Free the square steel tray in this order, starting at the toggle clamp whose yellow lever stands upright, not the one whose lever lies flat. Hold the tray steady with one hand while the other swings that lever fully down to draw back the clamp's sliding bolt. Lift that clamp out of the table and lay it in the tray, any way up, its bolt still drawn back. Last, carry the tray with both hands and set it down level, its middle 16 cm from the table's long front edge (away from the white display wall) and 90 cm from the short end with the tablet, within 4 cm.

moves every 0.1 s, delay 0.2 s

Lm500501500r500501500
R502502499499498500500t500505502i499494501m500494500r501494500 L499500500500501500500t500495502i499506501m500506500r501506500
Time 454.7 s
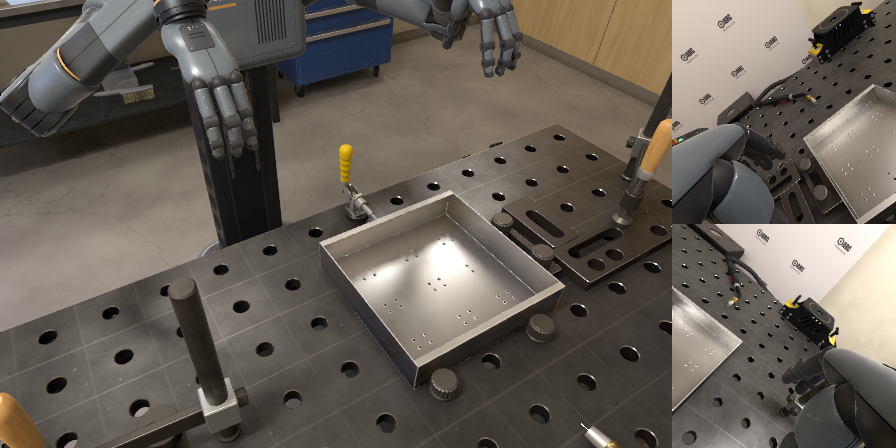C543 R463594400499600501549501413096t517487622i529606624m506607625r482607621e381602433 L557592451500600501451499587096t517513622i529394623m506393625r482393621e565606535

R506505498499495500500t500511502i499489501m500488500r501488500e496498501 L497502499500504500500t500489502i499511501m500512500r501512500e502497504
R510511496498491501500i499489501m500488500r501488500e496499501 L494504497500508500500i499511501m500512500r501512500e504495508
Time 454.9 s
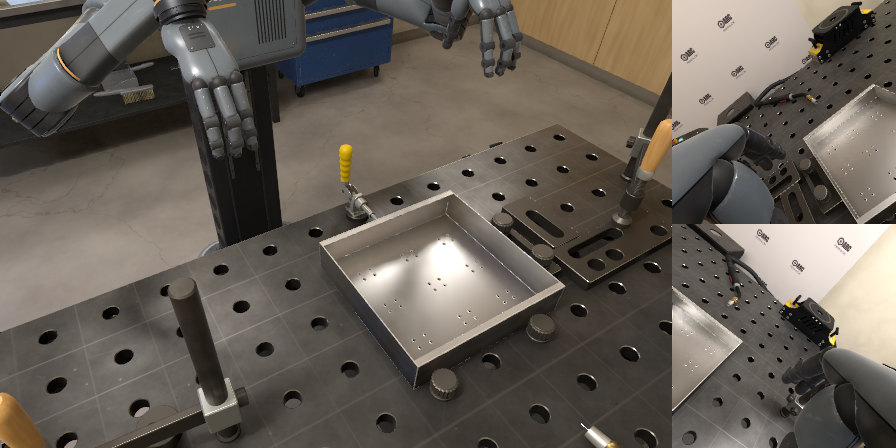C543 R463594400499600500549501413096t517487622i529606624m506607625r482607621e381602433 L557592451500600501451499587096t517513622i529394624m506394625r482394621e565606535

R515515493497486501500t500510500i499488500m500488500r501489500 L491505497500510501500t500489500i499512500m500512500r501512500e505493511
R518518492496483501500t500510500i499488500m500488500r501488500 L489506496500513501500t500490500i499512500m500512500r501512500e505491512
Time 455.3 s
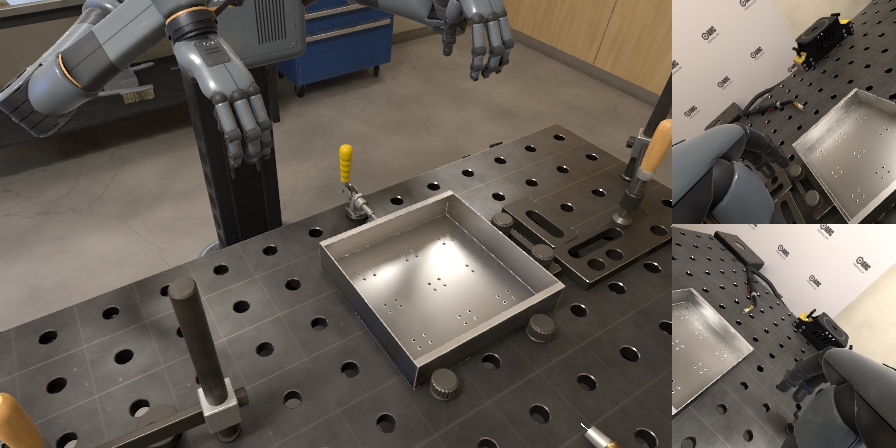C543 R468599397498600497563499422075t517500624i528591625m506592625r483592621e380603433 L554594450499600501462499592074t517500624i528409625m506408625r483408621e566605538

R520520491496482501500t500511500i499488500m500488500r501488500 L486508494500515502500t500489500i499512500m500512500r501512500
R519520491496482501500t500510500i499488500m500488500r501488500 L487508494500515501500t500490500i499512500m500512500r501512500
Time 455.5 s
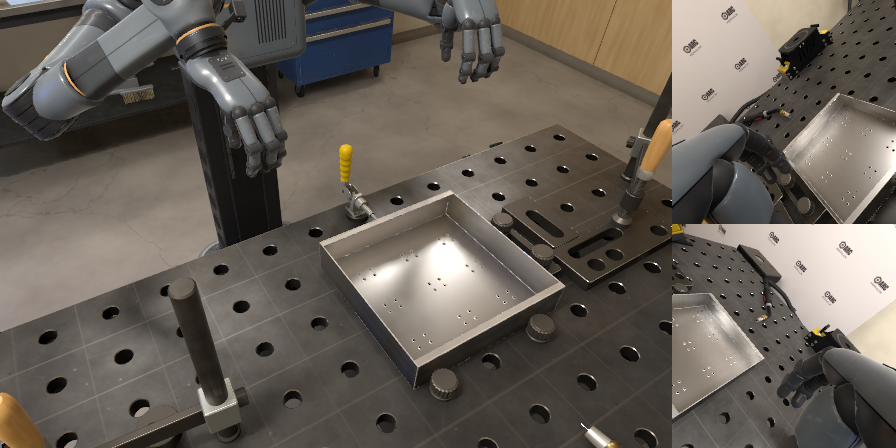C543 R473605395498600493576497435058t517508624i527582625m506583625r484583621e381606433 L550597449498600502476498597058t517492624i527418625m506417625r484418621e567604540

R520520491496482500500t500509500i500495500m500493500r500495500 L488508495500515501500t500491500i499512500m500512500r501512500
R519520491496482500500t500509500i499495500m500495500r500495500 L487508495500516501500t500491500i499513500m500512500r501512500
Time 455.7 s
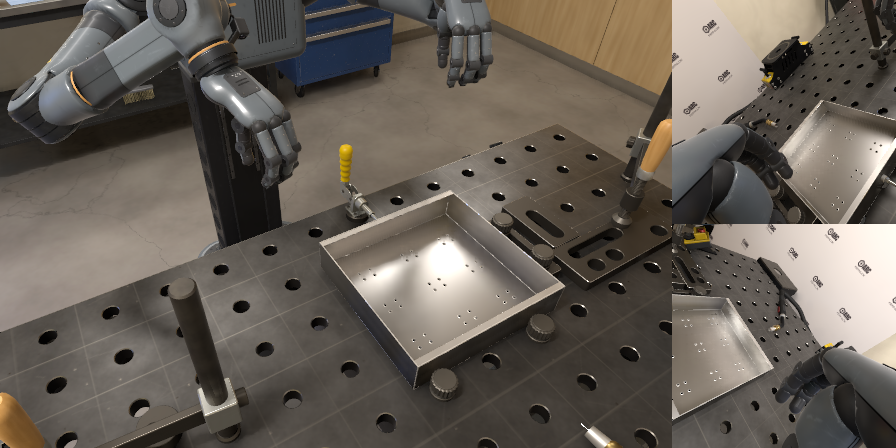C543 R476608393498600491582496443047t517513624i526576625m506577625r485577621e382606433 L548598448498600502484498599047t517487624i526424625m506423625r485423621e567605539

R519520491496482500500t500502499i500496499r500497500 L487508495500516501500t500490500i499513500m500512500r501512500
R519520491495482501500t501514497i499488498m500494499 L487508495500515501500t500489500i499506500m500505500r500506500
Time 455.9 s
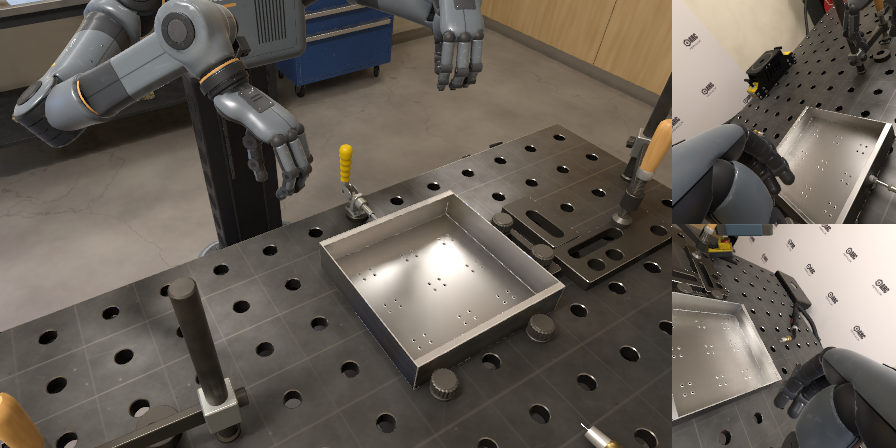C543 R481613391499599488589495455038t517518624i526572625m506572625r485573621e384608433 L545600447497600502496498600035t517482624i526431625m506430625r485431621e566606539

R520520491496482501500t500503500i500499500m500498500 L487508495500515501500t500488500i500505500m500506500r500505500
R520519491496482500500t500510498i500496499m500497499 L487508494500515502500t500496499i500504499m500502499r500503500
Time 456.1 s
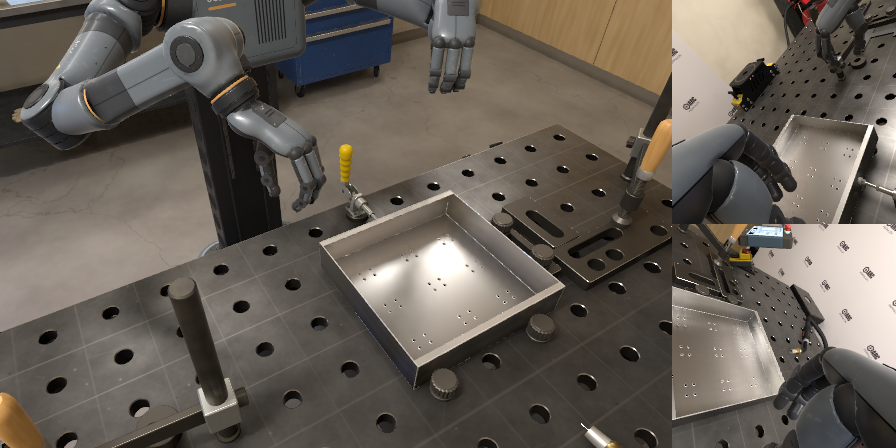C543 R485617389501599485594494467032t517521624i526569624m506571625r485571621e386609433 L543601446497600503508498600021t517476624i525439625m506438625r486438621e566607538

R520520491496482500500t501517495i499493498m500495498 L487508494500515502500t501485495i499511496m500508498
R519520491495482501500t499497501i500503501m500501501 L486509495500516501500t500496500i500501500m500502500
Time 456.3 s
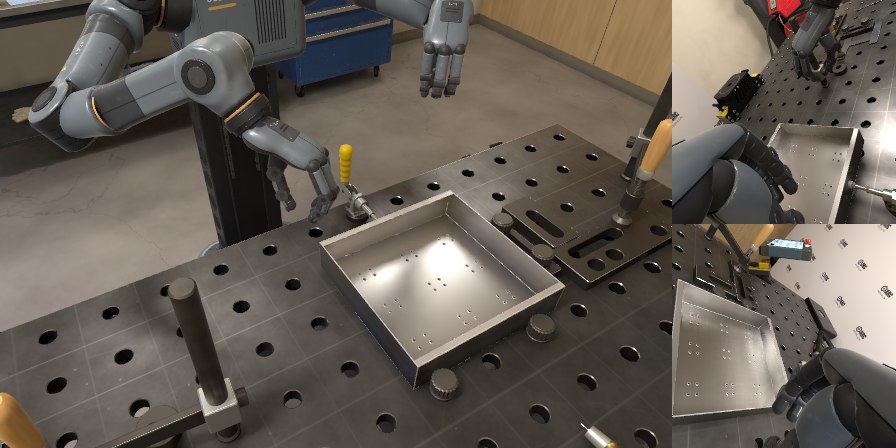C543 R489621387502598482598495481023t517527623i525566624m506568624r485570621e389610433 L540603445496600503519497598013t517469624i525440625m506439625r486440621e565608536

R519520491495482501500m500502501 L487509495500516501500t501490498i500504499m500502500
R519520491496482500500 L487508495501515501500t502485494i499507497m500503498
